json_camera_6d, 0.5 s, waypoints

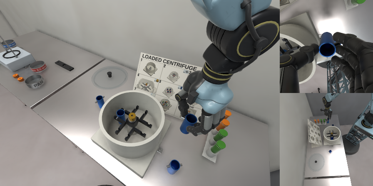R 169 79 423, 0 67 74, 56 61 -56, 34, tips 0 -28 176, 30 22 177, 0 29 179, -30 24 178. Camera 640, 1 -68 -74
{"arm": {"position": [0.169, 0.079, 0.423], "rotation": [0.827, -0.414, 0.381, 0.563, 0.611, -0.557], "gripper": 0.034, "thumb": [0.000, -0.028, 0.176], "index": [0.030, 0.022, 0.177], "middle": [0.000, 0.029, 0.179], "ring": [-0.030, 0.024, 0.178]}}

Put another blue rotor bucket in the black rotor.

{"arm": {"position": [0.057, -0.004, 0.461], "rotation": [0.827, -0.411, 0.383, 0.562, 0.616, -0.551], "gripper": 0.019, "thumb": [0.000, -0.022, 0.174], "index": [0.030, 0.021, 0.177], "middle": [0.000, 0.021, 0.177], "ring": [-0.030, 0.024, 0.177]}}
